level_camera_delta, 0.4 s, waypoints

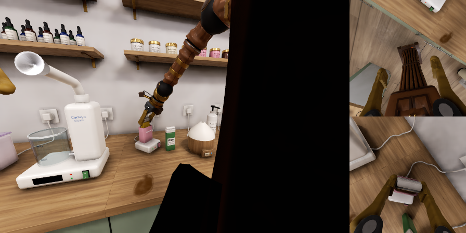R -152 179 591, -52 80 29, 50 0 87, 49. L -267 3 117, 0 100 0, 50 0 87, 100. Camera 1248, 0 25 97, 100 -1 0

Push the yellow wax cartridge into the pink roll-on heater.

R501502500500500499527 L500500501
